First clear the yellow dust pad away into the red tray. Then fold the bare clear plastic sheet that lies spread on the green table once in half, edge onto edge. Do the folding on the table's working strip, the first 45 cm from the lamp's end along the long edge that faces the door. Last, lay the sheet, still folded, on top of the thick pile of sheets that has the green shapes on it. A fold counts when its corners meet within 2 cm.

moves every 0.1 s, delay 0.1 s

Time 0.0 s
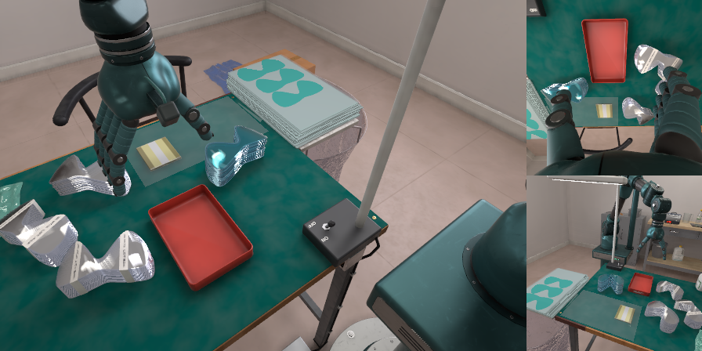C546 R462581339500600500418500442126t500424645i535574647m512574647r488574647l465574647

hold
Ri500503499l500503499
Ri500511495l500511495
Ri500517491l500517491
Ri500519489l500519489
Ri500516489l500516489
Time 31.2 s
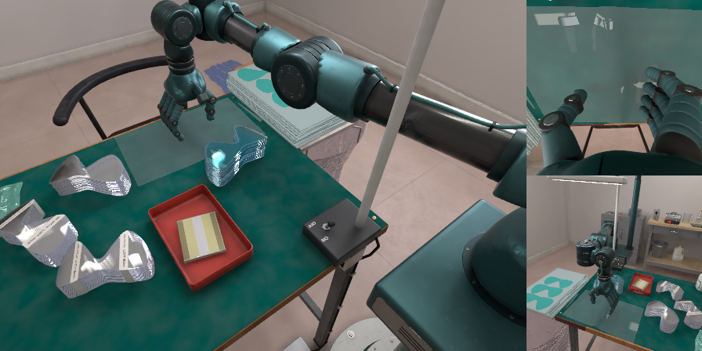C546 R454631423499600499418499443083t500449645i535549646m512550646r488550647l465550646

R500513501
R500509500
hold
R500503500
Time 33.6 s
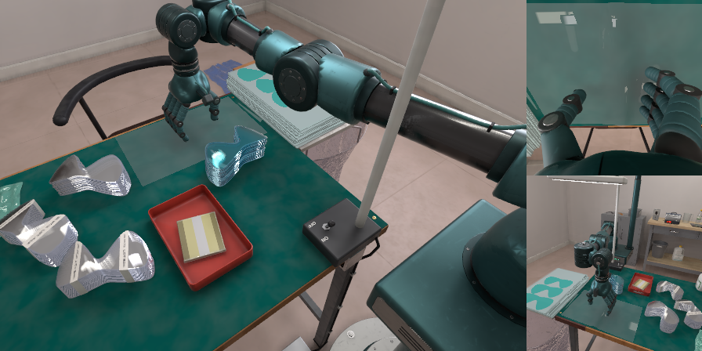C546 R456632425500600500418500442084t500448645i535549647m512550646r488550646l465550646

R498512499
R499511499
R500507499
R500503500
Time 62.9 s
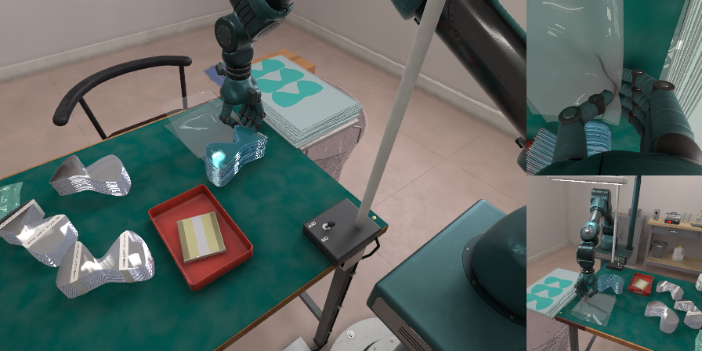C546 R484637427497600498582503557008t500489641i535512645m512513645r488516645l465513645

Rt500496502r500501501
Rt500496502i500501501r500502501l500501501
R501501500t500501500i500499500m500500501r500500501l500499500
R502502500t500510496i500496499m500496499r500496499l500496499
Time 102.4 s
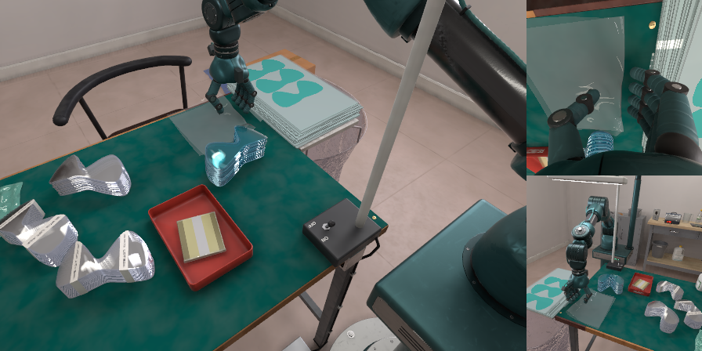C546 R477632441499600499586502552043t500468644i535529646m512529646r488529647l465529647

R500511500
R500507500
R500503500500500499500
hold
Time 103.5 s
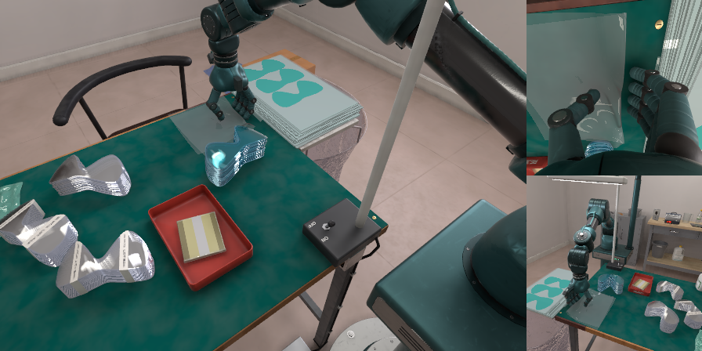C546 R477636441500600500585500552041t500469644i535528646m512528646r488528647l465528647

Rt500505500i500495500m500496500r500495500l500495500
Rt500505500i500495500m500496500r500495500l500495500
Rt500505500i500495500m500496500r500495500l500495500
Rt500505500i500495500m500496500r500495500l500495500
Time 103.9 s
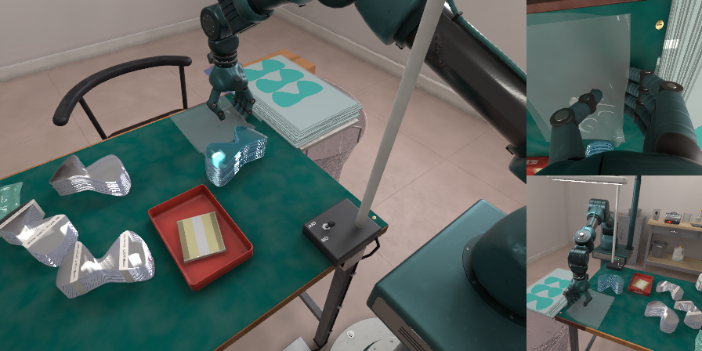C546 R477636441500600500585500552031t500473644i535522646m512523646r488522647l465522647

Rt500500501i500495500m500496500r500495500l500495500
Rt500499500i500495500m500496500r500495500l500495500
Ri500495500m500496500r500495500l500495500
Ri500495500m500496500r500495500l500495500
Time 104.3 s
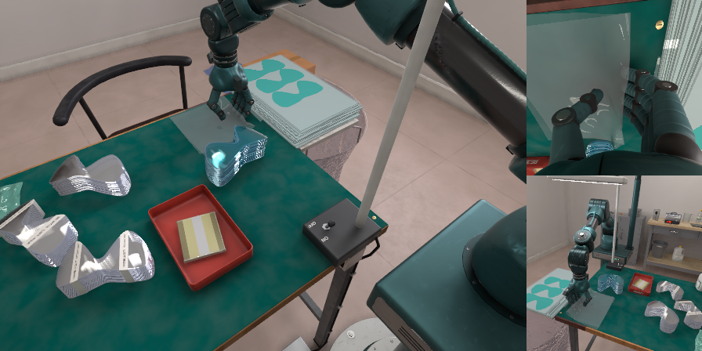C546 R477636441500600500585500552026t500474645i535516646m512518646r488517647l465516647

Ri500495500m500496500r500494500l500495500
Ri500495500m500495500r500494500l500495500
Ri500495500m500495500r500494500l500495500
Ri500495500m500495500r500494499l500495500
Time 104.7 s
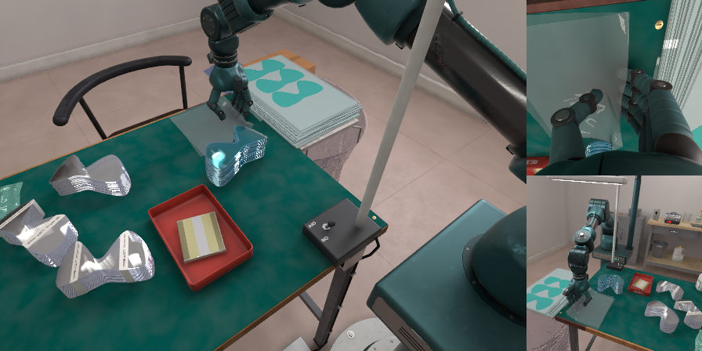C546 R477636441500600500586500552021t500473644i535511647m512514646r488511647l465511647

Ri500495500m500495500r500494499l500495500
Ri500495500m500495500r500494500l500495500
Ri500495500m500495500r500495500l500494500
Ri500495500m500495500r500496500l500495500
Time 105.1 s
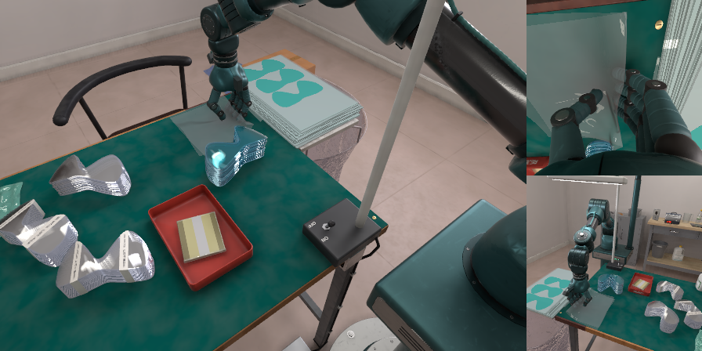C546 R477636441500600500586500552015t500473644i535505647m512508647r488504647l465505647

Rm500495500
Rm500495500
Rt500509498i500497499m500498499r500496499l500495498
Rt500519494i500493497m500495497r500492497l500491496
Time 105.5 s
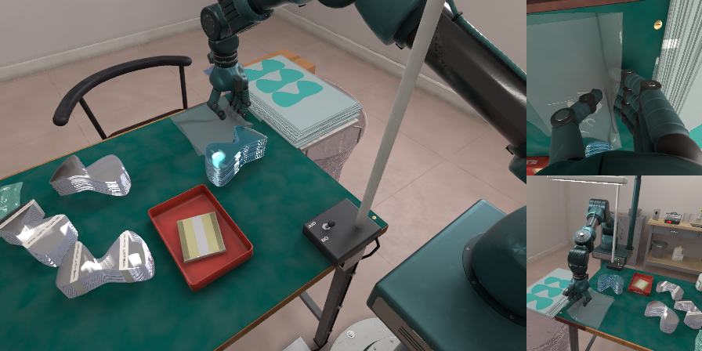C546 R477636442501600500585499552011t500473644i535501647m512503647r488501647l465502647

Rt500527489i500490495m500492495r500489495l500488494
Rt500524490i500491495m500492496
hold
Rm500493497
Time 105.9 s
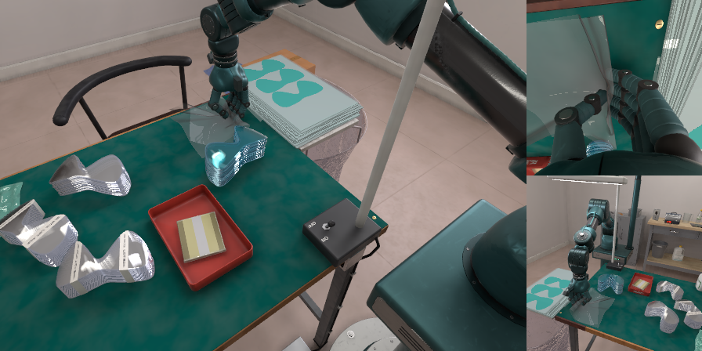C546 R477636441501600500585500552000t500483642i535495644m512499645r488498646l465495644

Rm500492497
hold
hold
Rt500518492i500496498r500490495
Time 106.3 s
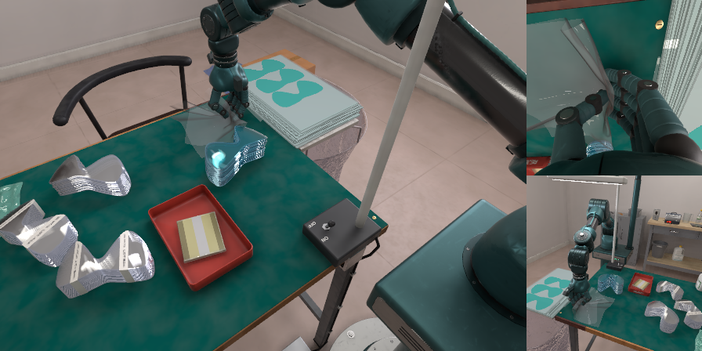C546 R477636441500600500585500552000t500484642i535494644m512499645r488499647l465492643

R501500500
hold
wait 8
R500491500498500503500
R500482500497499506500
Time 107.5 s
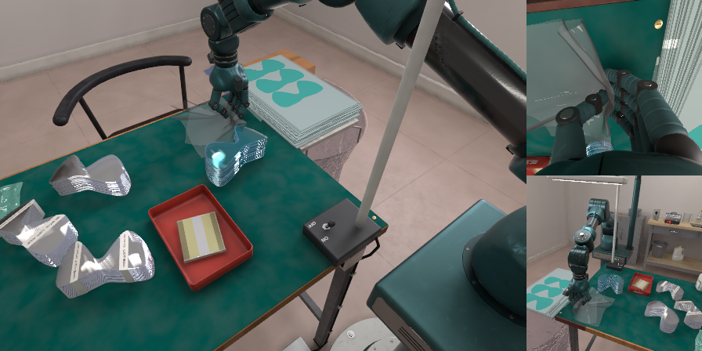C546 R477636441500600500585500552000t500484642i535493643m512499645r488500647l465492642

R501476500496499508500
R501476500494499508500t500518492
R505477502493499509500
R508478502493498511500
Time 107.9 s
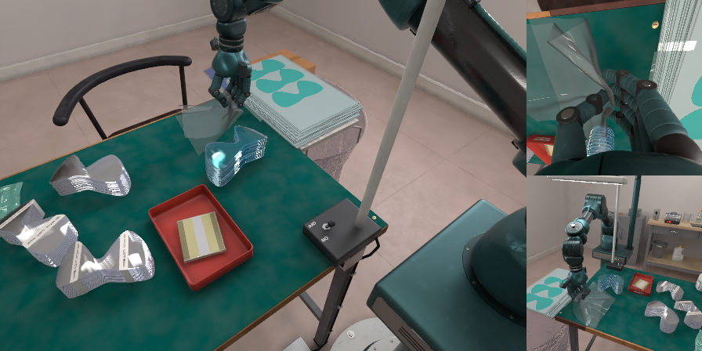C546 R477626441489599493584513553000t500485642i535492643m512500646r488500647l465491642

R511478503492498512500m500491496
R513479503491498512500
R513479504492498512500m500490495
R512479503492498512500
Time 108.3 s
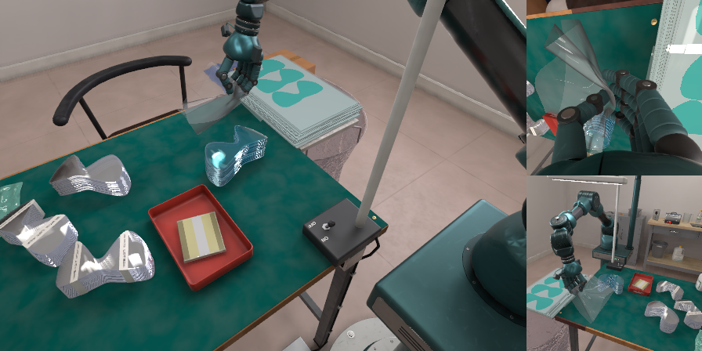C546 R482617442474595482579532553000t500485642i535492643m512500646r488500647l465490642

R510482503493498510500
R508487502494498508500
R504493501
R502499500498500502500
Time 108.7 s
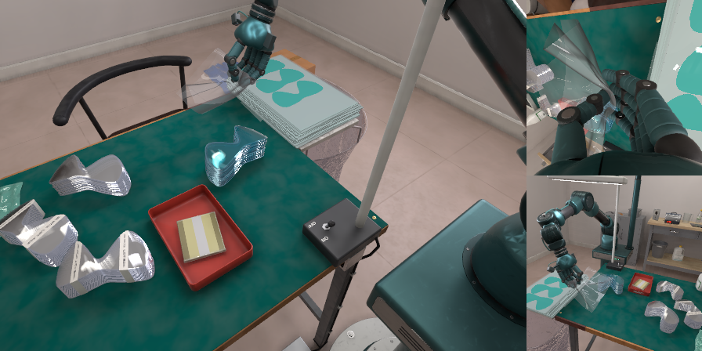C546 R485610443462589474573546551000t500485642i535492643m512500646r488500647l465490642

hold
hold
hold
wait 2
R509498506500500499500
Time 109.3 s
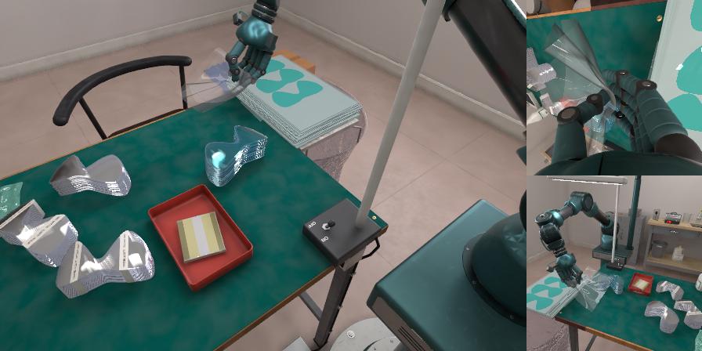C546 R485610443461588473572547551000t500485642i535492643m512500646r488500647l465490642

R520497513501500499500
R530496519501500498500
R536496522502500497500
R540498524502500497500
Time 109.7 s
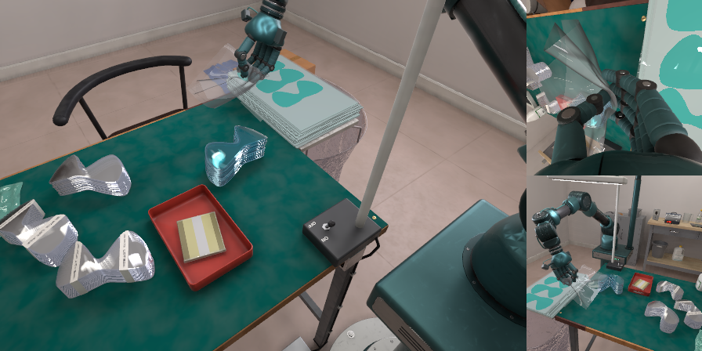C546 R493609447463589474573545551000t500485642i535492643m512500646r488500647l465490642

R540499524502500497500
R541502523503500496500
R541504523503500496500
R541506522503500495500
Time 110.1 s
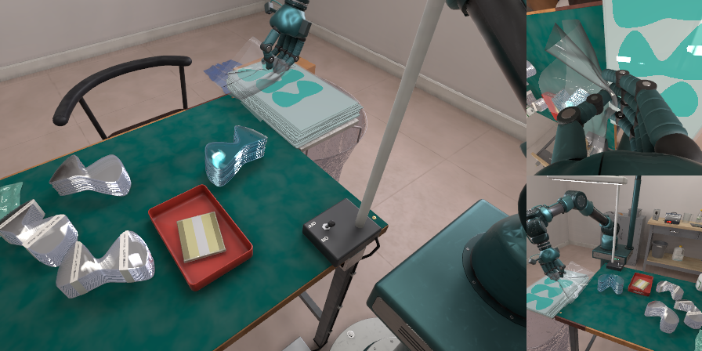C546 R510609457467592477575540553000t500485642i535492643m512500646r488500647l465490642

R540509522503500495500
R535512519504500495500
R531517516504500495500
R522520512503500496500
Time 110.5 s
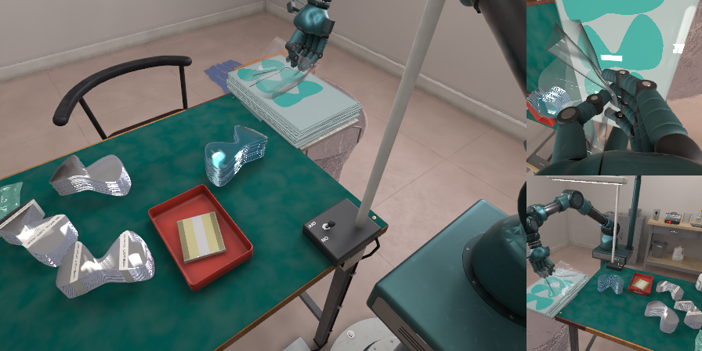C546 R527613466473594481577533554000t500485642i535492643m512500646r488500647l465490642

R515522509502500497500
R508520505
R504516502501500499500
R501510501501500499500
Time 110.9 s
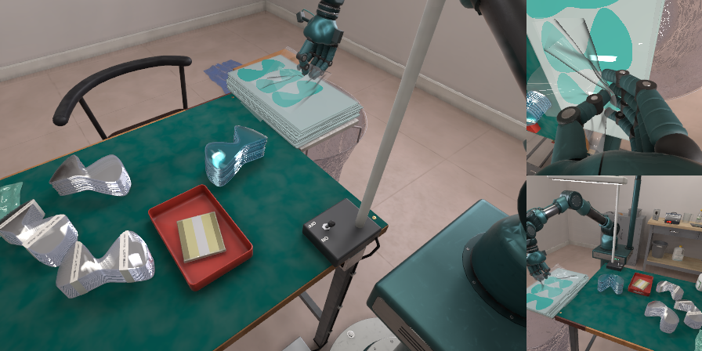C546 R534621470477596483578529555000t500485642i535492643m512500646r488500647l465490642

hold
hold
hold
hold
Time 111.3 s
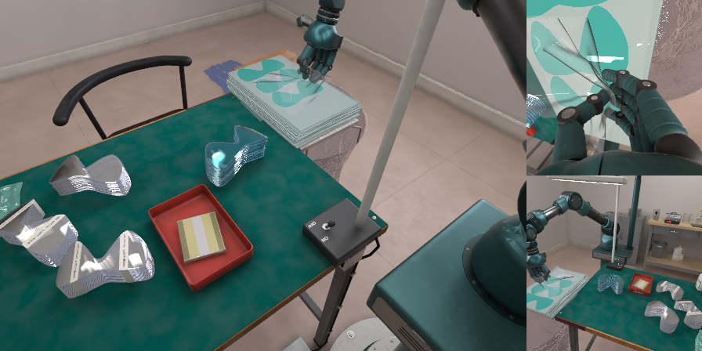C546 R534624471477596484579528555000t500485642i535492643m512500646r488500647l465490642

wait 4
Rt500516492i500500499m500492496r500491495l500502501
R500499500t500503498i500516504m500507500r500507500l500517505
R500498500t500481503i500533506m500529502r500524502l500537507
Rt500468503i500544504m500540501r500538501l500548504
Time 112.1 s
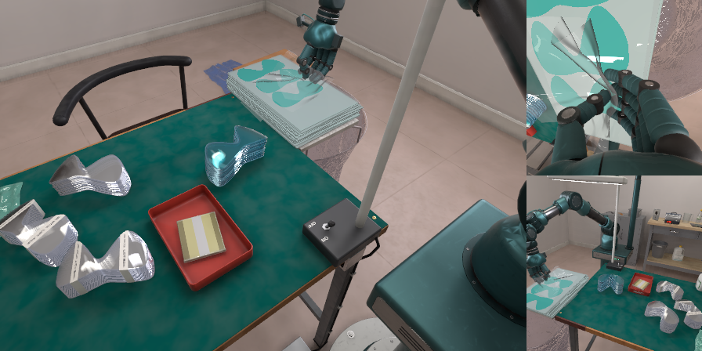C546 R534624470478596484579527555000t500486641i535500645m512504646r488503647l465499645

R500498500t500468503
R501498501t500478501m500521499r500519499
R502500501i500514498m500517498r500518497l500516498
R502500501i500508499m500513498r500515497l500513498
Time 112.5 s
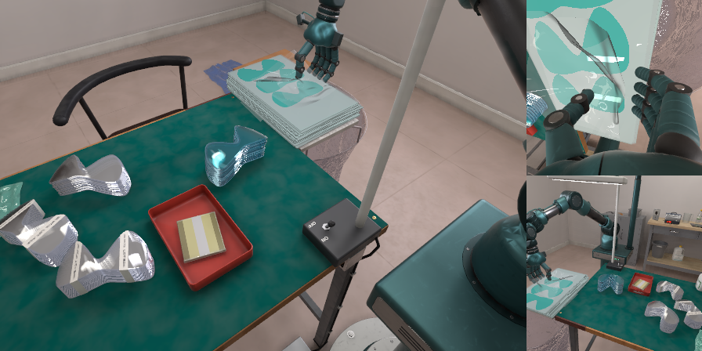C546 R534622471478596484579527555061t500458645i535537647m512538647r488536648l465538647

R502500501m500511498r500513497l500511498
R502499502m500507499r500503500l500507499
R502497502m500498501r500497501l500499501
R503494502m500495501l500495501
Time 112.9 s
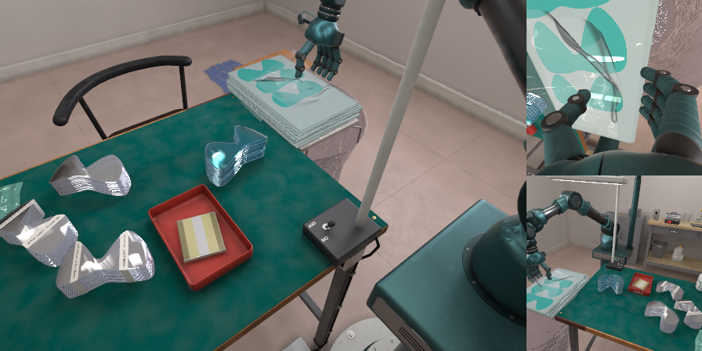C546 R535622471478596484579527555077t500454645i535544647m512550645r488549645l465550645

R502486502501500499500r500496501
R501478502502500497500
R496473501503500496500
R490471499503500495500m500499500
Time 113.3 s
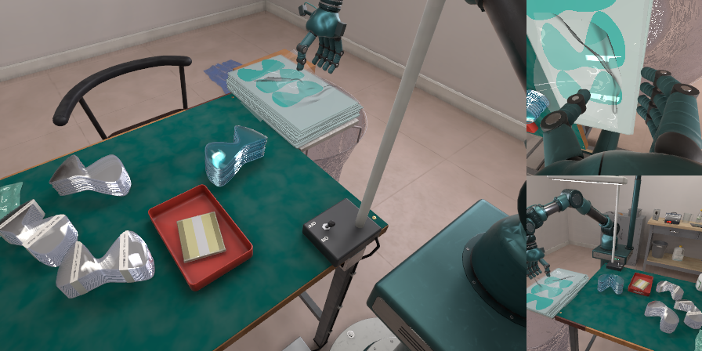C546 R536615472480597486580524556073t500454645i535544647m512545646r488544647l465545646

R478477493503500494500
R467485488504500495500
R459490484504500495500
R460491484504500495500
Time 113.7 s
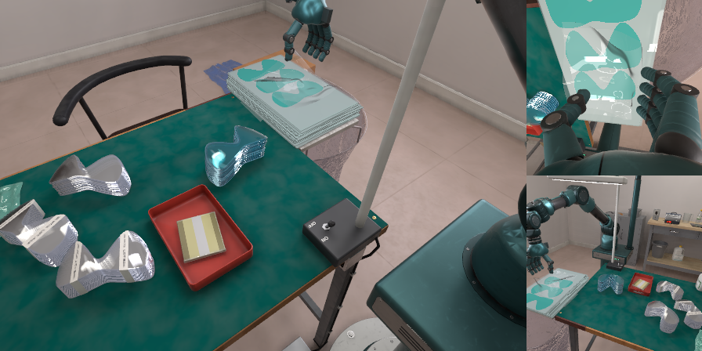C546 R525607469487599491581516557073t500454645i535544647m512545646r488544647l465545646

R459491484503500495500
R462492485503500495500
R468494487503500496500
R477495490
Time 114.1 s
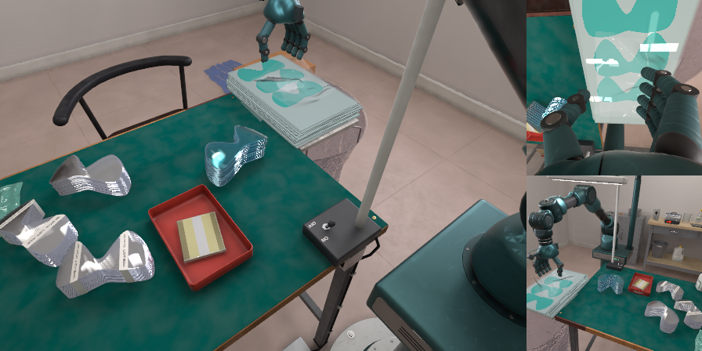C546 R509603462494600496582507557073t500454645i535544647m512545646r488544647l465545646

R488498495501500499500
hold
hold
hold
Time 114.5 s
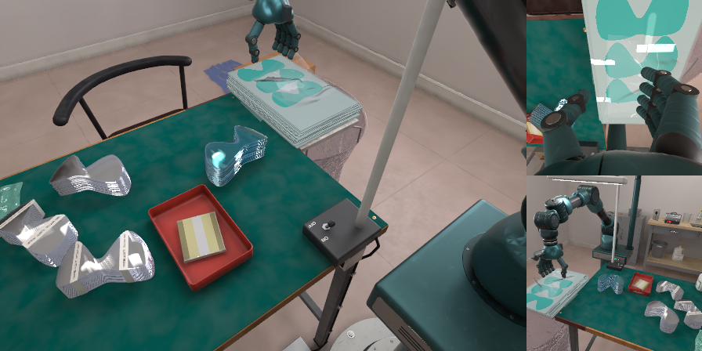C546 R504602461496600497582505557073t500454645i535544647m512545646r488544647l465545646

hold
hold
hold
R501500501
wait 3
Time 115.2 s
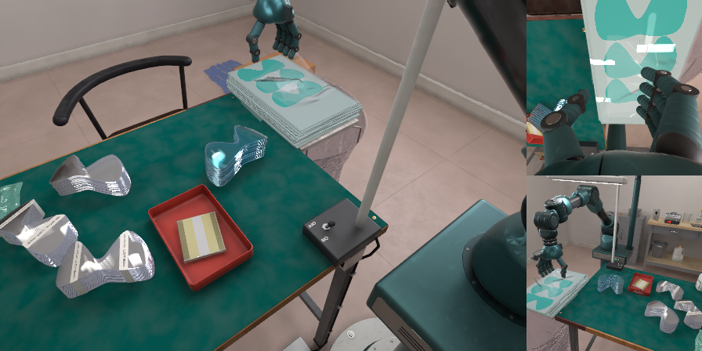C546 R505602461496600497582505557073t500454645i535544647m512545646r488544647l465545646

R509502507t500502499i500496500m500496500r500496500l500496500
R520505514499500501500t500504499i500495500m500495500r500495500l500495500
R530507521t500504500m500495500l500495500
R533508523499500502500t500503500i500499500m500499500r500499500l500499500
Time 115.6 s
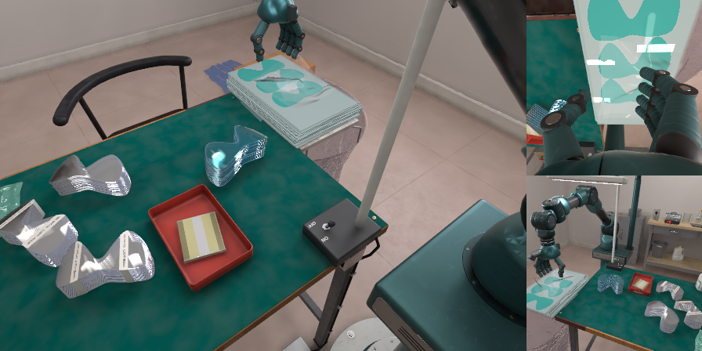C546 R509603464495600497582506557068t500455644i535541647m512542646r488541647l465542646

R529507521t500510499i500496500m500496500r500496500l500496500
R522505515499500501500t500501500i500499500m500499500r500499500l500499500
R511503507t500506500i500497500m500497500r500497500l500497500
R505501503t500498500i500501500m500501500r500501500l500500501
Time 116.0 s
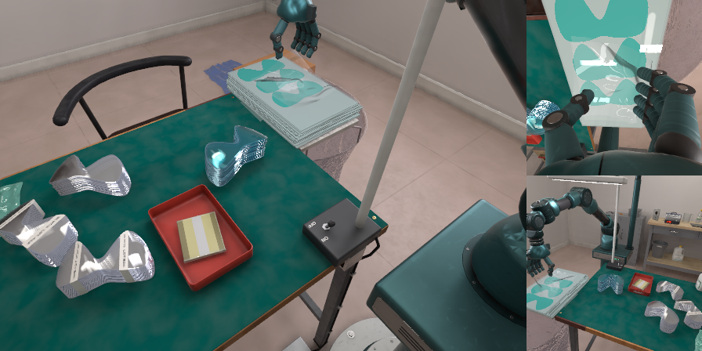C546 R520606472493600495582508557060t500461644i535538647m512539646r488538647l465539646

hold
Rm500501500l500501500
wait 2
R499500500
R498500499
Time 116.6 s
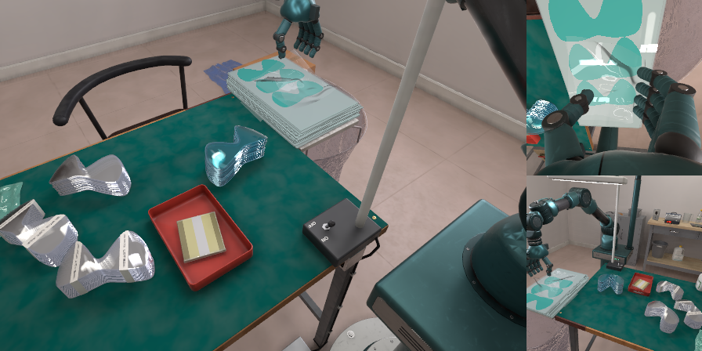C546 R522606472493600495582508557062t500459644i535539647m512539646r488539647l465539647

hold
hold
hold
R498509500
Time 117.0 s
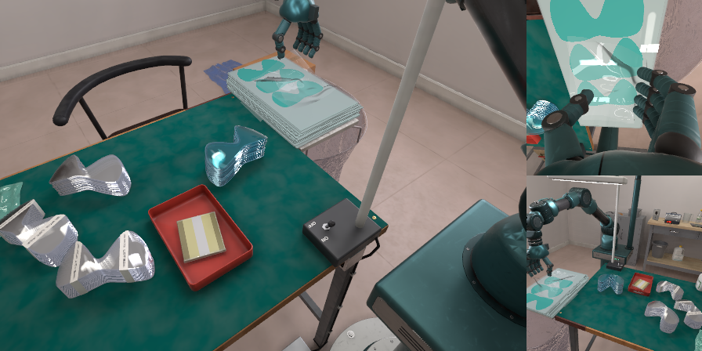C546 R521606472493600495582508557062t500459644i535539647m512539646r488539647l465539647

R496519499501500499500
R496524501
R498523503
R500522506
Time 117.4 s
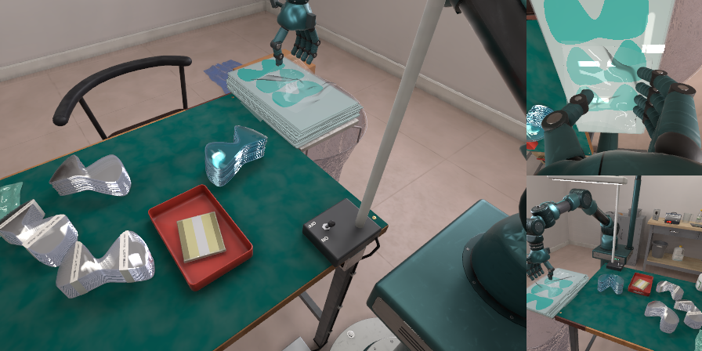C546 R520612472494600496582507557062t500459644i535539647m512539646r488539647l465539647

R501519507
R502517507
R501515507
R500513504
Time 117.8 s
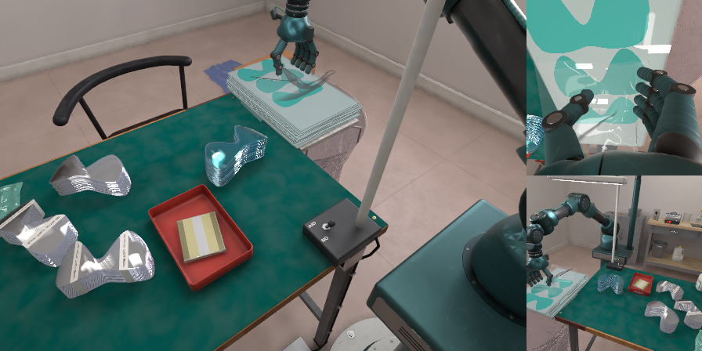C546 R520621475494600496582507557062t500459644i535539647m512539646r488539647l465539647

R500511501
R500506500
hold
hold
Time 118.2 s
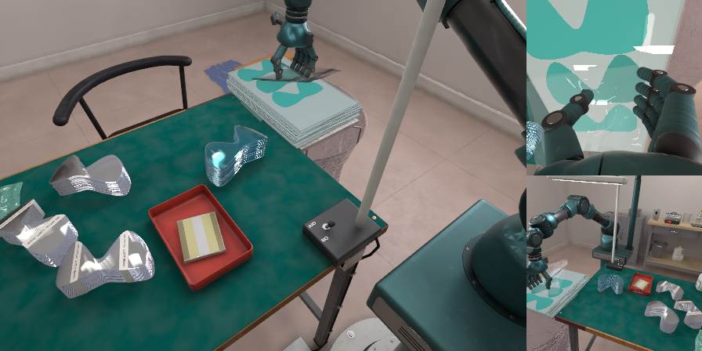C546 R520624476494600496582507557062t500459644i535539646m512539646r488539646l465539646

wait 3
Rm500501501
hold
Rl500501501
Ri500501501
Ri500501500
hold
hold
R500497500t500498500i500503500m500504500r500503500l500503500
R500490500t500494500i500505500m500508500r500507500l500507500
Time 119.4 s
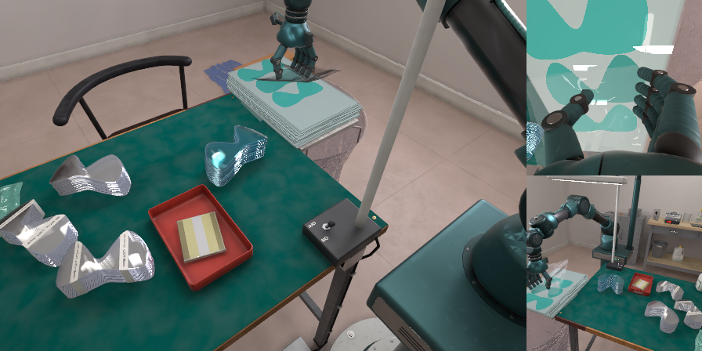C546 R520624476495600496582506557062t500459644i535539647m512539647r488539646l465539647

R500484500m500507500r500506500l500507500
R499480499m500503500r500503500l500504500
R497474496l500501500
R494470493m500499500l500499500
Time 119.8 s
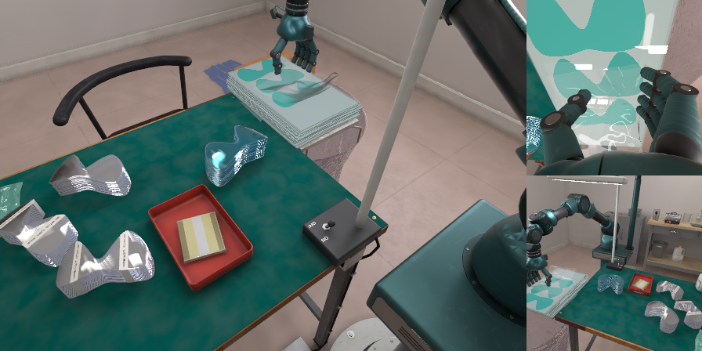C546 R520619476494600496582507557072t500455644i535543647m512545647r488544647l465545647

R487471486500500499500
R480476479
R473481473
R473486472501500499500
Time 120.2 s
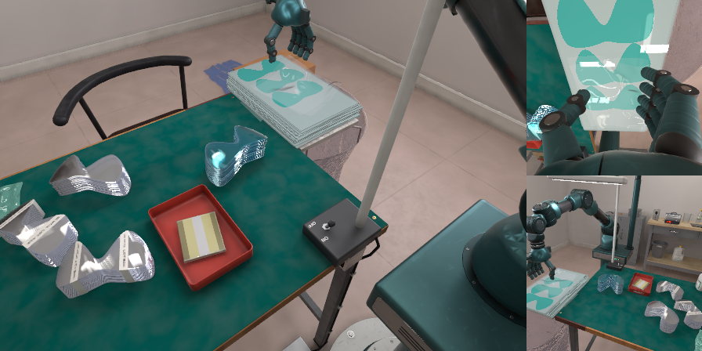C546 R515607470495600496582506557073t500454644i535544647m512545647r488544647l465545647

R476490475
R482494482
R491497491
R497499497
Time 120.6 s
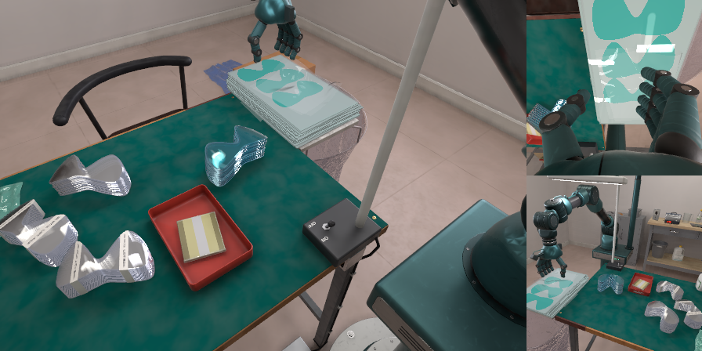C546 R505602460496600498582505557073t500454644i535544647m512545647r488544647l465544647

hold
hold
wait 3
R501501501
hold
